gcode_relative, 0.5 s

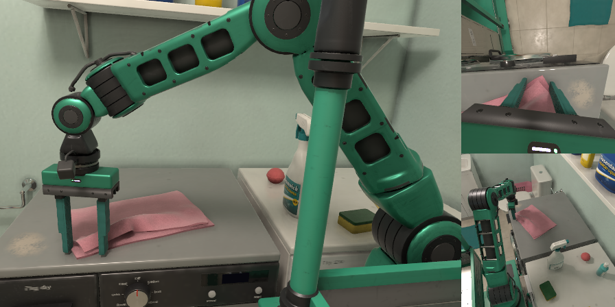R 437 549 869, 0 0 -100, 21 98 0, 60. Camera -219 408 1266, 94 -21 -28, -20 -98 7

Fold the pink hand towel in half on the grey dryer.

G91 G1 X0.0 Y0.3 Z0.4 A0.0 B0.1 C0.0 S48.5
